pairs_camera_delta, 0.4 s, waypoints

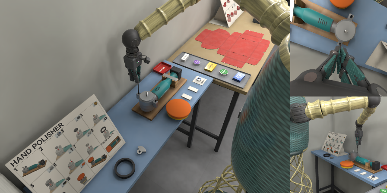R -52 -96 1133, 4 71 70, -51 62 -59, 4. Base. Camera 929, -4 -71 -71

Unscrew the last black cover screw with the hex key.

position x=-1 y=+7 z=+0 rotation rx=-1.1 ry=-16.5 rz=-16.3 grip=-4
